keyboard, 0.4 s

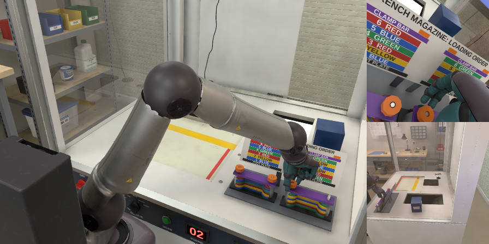R 322 606 726, 0 100 -2, 70 2 71, 30, tips 15 24 124, 24 70 126, 6 69 125, -10 40 66, -21 39 60. Base. Camera 693, 0 49 87, 100 -1 0

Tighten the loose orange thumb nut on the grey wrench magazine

> r1 i1 q48
